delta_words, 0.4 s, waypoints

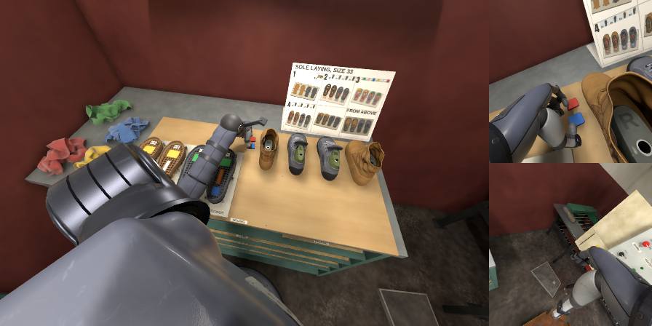R 561 278 -105, 0 100 0, 94 0 34, 96, tips 15 -12 123, 21 106 124, 4 106 125, -13 107 122, -28 104 102. L 30 590 560, 27 96 -2, -6 0 -100, 22, tips 16 -21 106, 17 -72 108, 6 -44 74, -10 -40 66, -21 -39 59. Base. Head 45 53. Camera 642, 0 80 60, 100 0 0

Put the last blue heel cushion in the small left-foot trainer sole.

R left 1t500500500 L right 1 down 38 away 1 ccw 1 open 1t500501500i500500500m500500500r500500500l500500501 B500500500
